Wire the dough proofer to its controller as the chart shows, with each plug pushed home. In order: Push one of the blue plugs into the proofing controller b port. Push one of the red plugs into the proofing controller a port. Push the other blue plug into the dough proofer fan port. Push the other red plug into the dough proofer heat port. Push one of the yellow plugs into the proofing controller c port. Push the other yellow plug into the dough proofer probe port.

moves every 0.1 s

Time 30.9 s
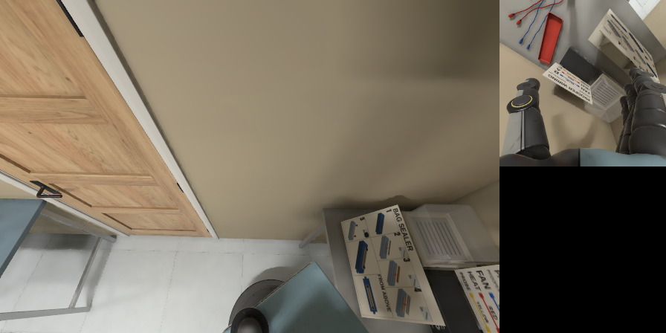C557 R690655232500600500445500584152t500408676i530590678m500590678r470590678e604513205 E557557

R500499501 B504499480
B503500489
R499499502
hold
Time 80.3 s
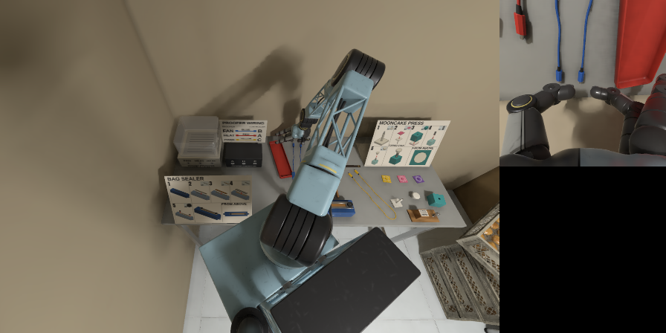C557 R575761466494598520400493504024t500475658i530625657m500523660r470625657e582595392 E468557

hold
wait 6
R499502501501499500500t500501500m500498499
R499504501501498499500t500502499i500498501m500495498r500497503
R499507501502497499500t500501500i500500499m500499499r500500501
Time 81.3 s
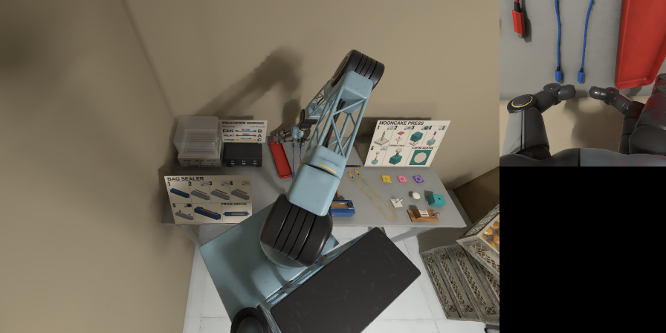C557 R575762466494598521400493502020t500476657i530623658m500520659r470624658e581595392 E468557

R499509501503495500500t500502499i500498501m500497499r500497502
R499512501504494500500t500500501i500502499m500501501r500501499
R500513501505493500500r500503497
R500514501505493499500r500503497
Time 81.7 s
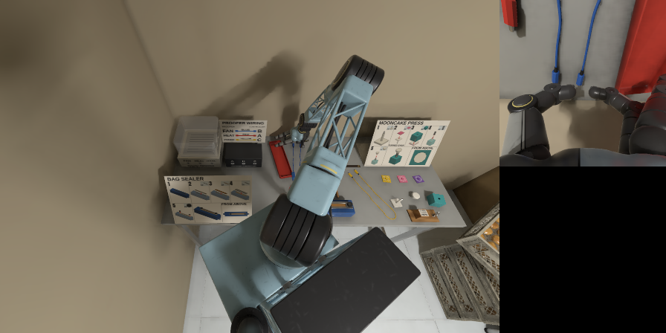C557 R574767467492596525400494493020t500477658i530625657m500520660r470622660e584599392 E468557

R500514500504494499500r500504496
R500512500503496500500r500505496
R500509500r500503497
R501506500r500503497
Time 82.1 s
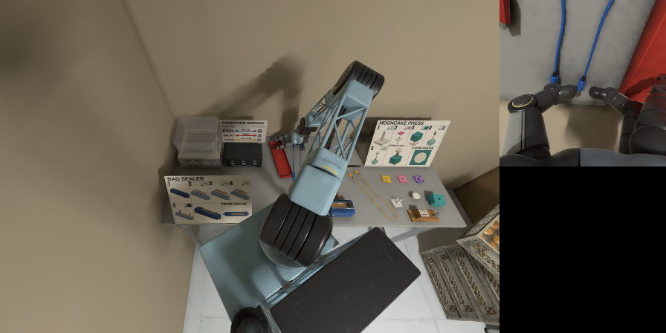C557 R574771467491596528401494488021t500476658i530625657m500520660r470623658e586604392 E468557

R500505500
hold
hold
hold
R499500499
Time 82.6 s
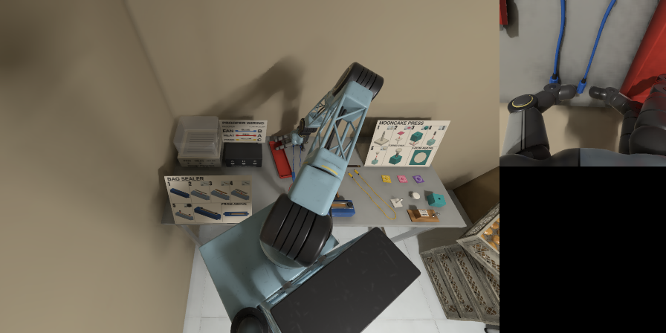C557 R575772467491596528401494488021t500476658i530625657m500520660r470625657e586605392 E468557

hold
hold
R500501500
hold
R500502499
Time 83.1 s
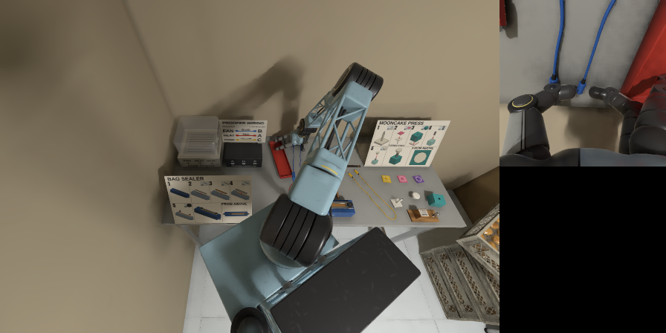C557 R574773467491596528401494488021t500476658i530625657m500520660r470625657e586605392 E468557

R500502499
hold
R500500500
hold
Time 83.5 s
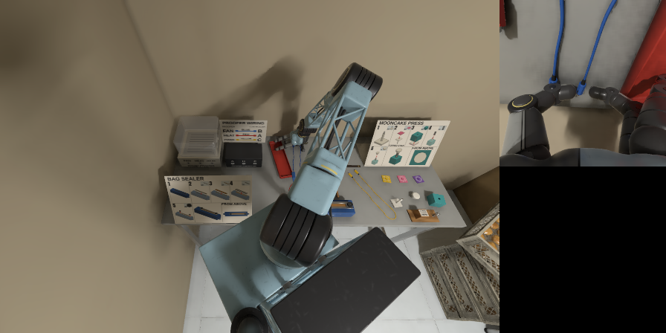C557 R575773467491596528401494488021t500476658i530625657m500520660r470625657e586605392 E468557

hold
hold
Rt500501499
hold
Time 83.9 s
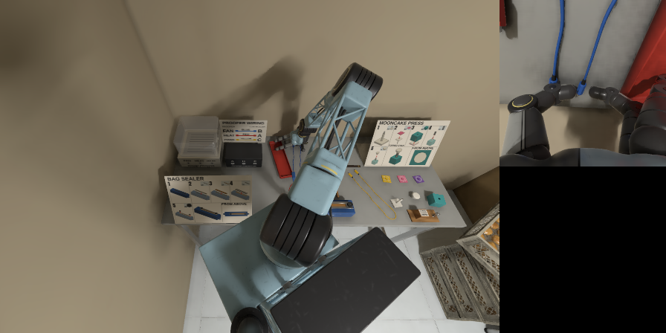C557 R575773467491596528401494488021t500477658i530625657m500520660r470625657e586605392 E468557

hold
R498500500
hold
R497500500
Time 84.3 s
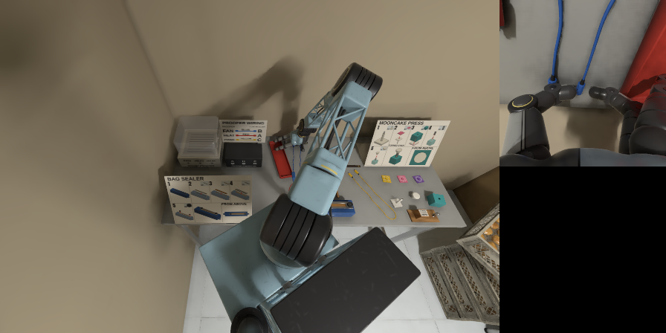C557 R574773467491596528401494488020t500477657i530624657m500520660r470625657e586605392 E468557

R498499500
R497499500
hold
R497500500499500500500
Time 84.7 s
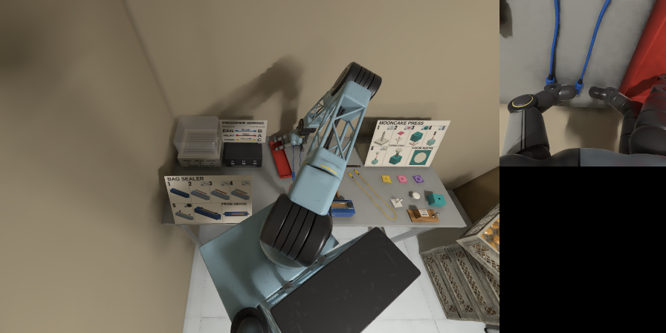C557 R573773467491596528401494488020t500477657i530624657m500520660r470625657e585605393 E468557

R498500500
R497500500
R498501500
R498501500
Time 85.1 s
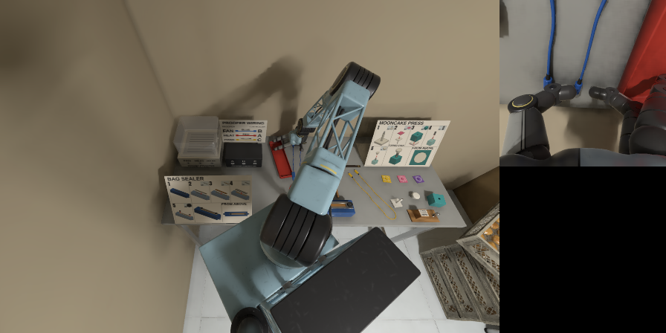C557 R572773467491596527401494488020t500477657i530624657m500520660r470625657e584605393 E468557

R498501500
R498501500t500500501
R498501500499500500500
R498501501
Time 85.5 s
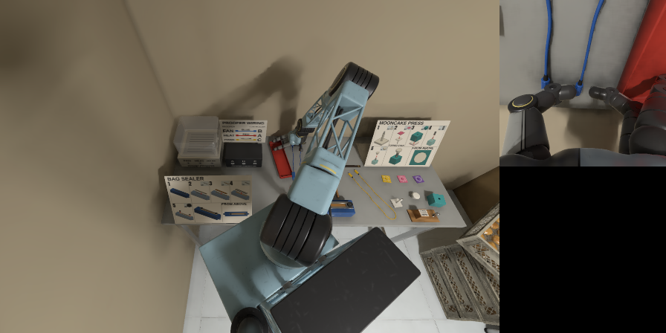C557 R571774467491596527401494488020t500477658i530624657m500520660r470625657e584606394 E468557

hold
R499501501
hold
R500502500
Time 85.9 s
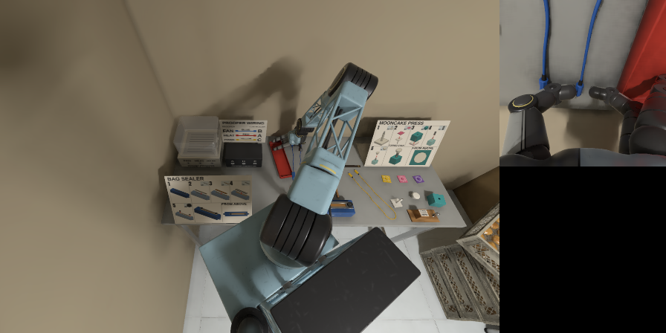C557 R571774468491596526401494489020t500477658i530624657m500520660r470625657e583606394 E468557

hold
R499502500
R499501500
R499502500
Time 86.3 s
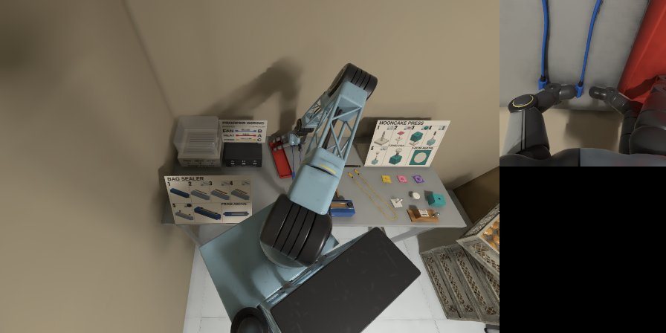C557 R571775468491596526401494488020t500477658i530624657m500520660r470625657e583607394 E468557

R500502500
hold
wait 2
R500500499
R500500498
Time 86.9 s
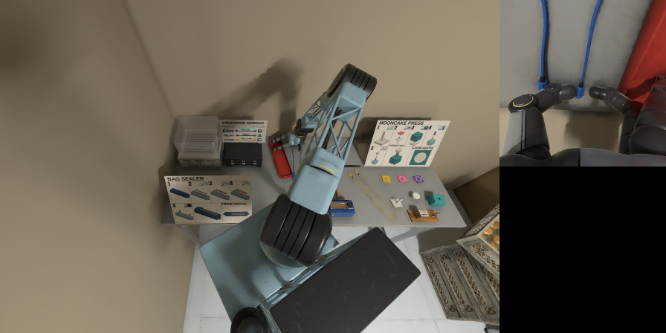C557 R571775468491596526401494488020t500477658i530624657m500520660r470625657e583607394 E468557

R501500497
Rt500499499
R500500499
R500501500t500499500
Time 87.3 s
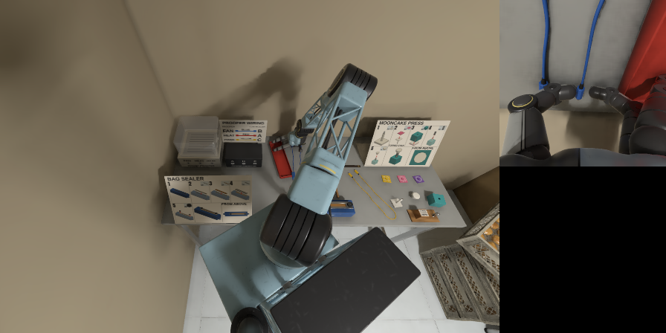C557 R571775467491596526401494488020t500477657i530624657m500520660r470625657e583607394 E468557

hold
hold
hold
Rt500500501
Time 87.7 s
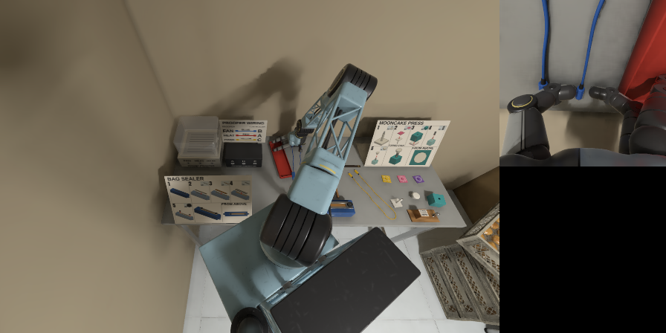C557 R571775467491596526401494489020t500477657i530625657m500520660r470625657e583607394 E468557

hold
Rt500503500m500497500
Rt500505500m500495500
hold
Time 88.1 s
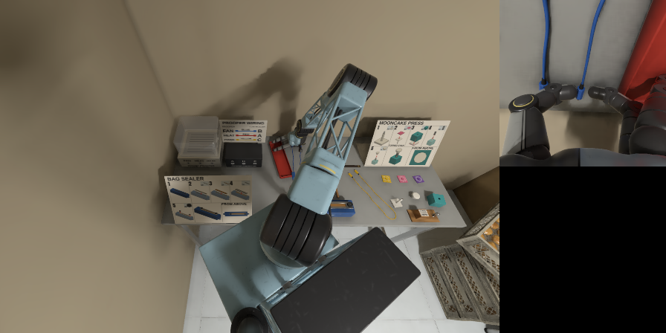C557 R571775467491596526401494489016t500479657i530625657m500518660r470625657e583607394 E468557

Rt500504500m500495500
Rt500503500m500495500
Rt500503500m500495500
Rt500500499m500498499r500499501
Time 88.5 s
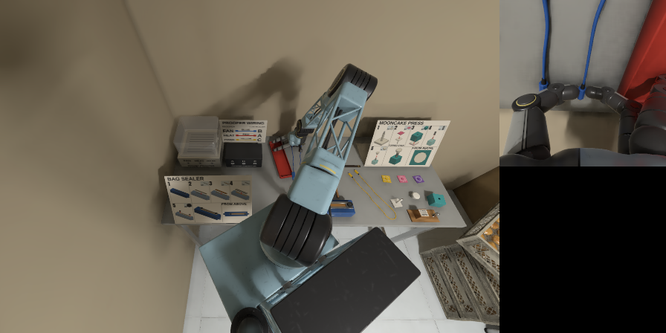C557 R571775467491596526401494489009t500482658i530625657m500514660r470625657e583607394 E468557

Rt500501498i500497503m500496497r500494505
Rt500503498i500492507m500494496r500493506
Rt500503498i500491508r500492506
Rt500505498i500491508m500494497r500492506
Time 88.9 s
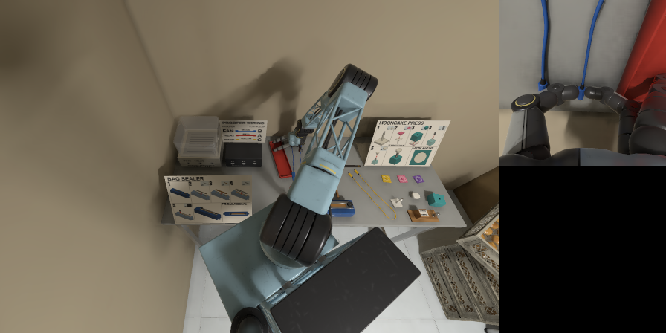C557 R571775467491596526401494488008t500482657i530622660m500513659r470618663e584607394 E468557

R500501500500500500500i500490508r500492506
R500501500i500490508r500492505
Ri500489508m500494498r500492505
Rr500492505
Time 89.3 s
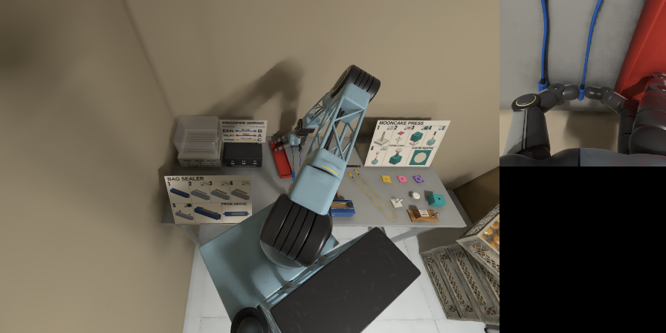C557 R571775467489596526401492489007t500482657i530618663m500513659r470608669e586608393 E468557

Ri500490507m500493497r500492505
Rt500505498i500492506r500492504
hold
Rr500495502
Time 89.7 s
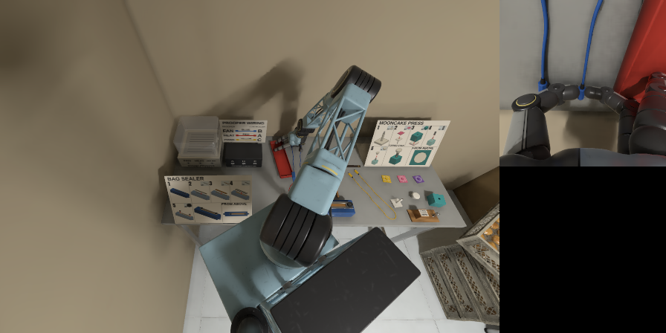C557 R571775467489596526401492489007t500483657i530617664m500513660r470598675e586608393 E468557

Ri500491507r500496502
hold
hold
hold
hold
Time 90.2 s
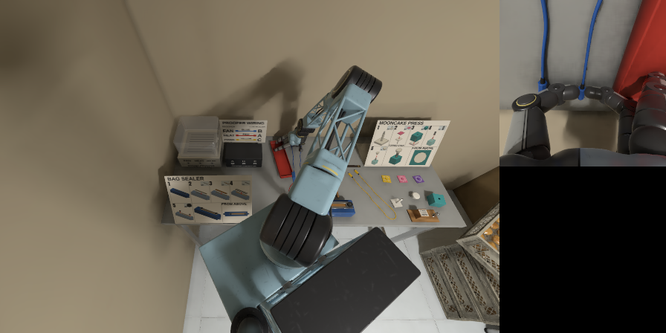C557 R571775467489596526401491488007t500483658i530615665m500513660r470595676e587608393 E468557

hold
hold
R499496500
R498489500
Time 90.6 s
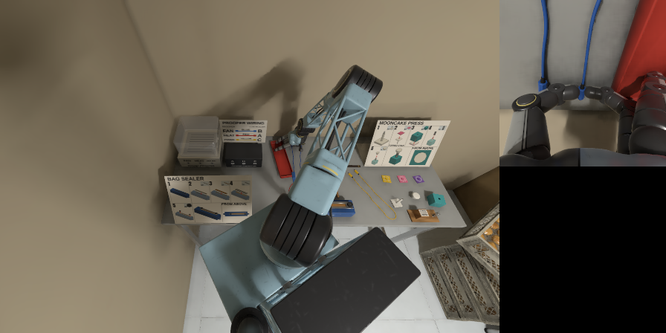C557 R571774467489596526401491489006t500483658i530611668m500513660r470595676e587607392 E468557

R497481500
R497476499t500504498m500494498
R498475497t500503499i500502499m500497499r500501499
R499477496t500502499i500505497r500506497
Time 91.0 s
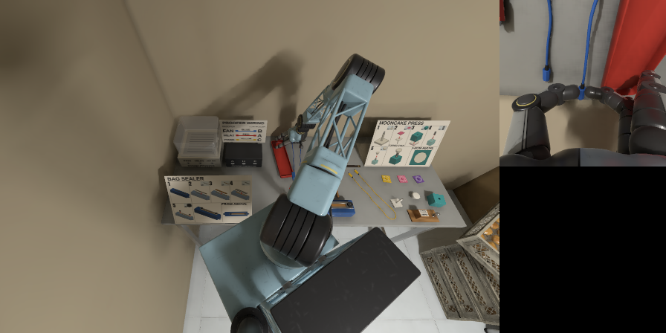C557 R570765466491596526401493488007t500483658i530607671m500513660r470595676e584598392 E468557

R498481494i500506496r500508496
R498483493i500505496r500509496
R499487491i500504497r500506497
R499491490
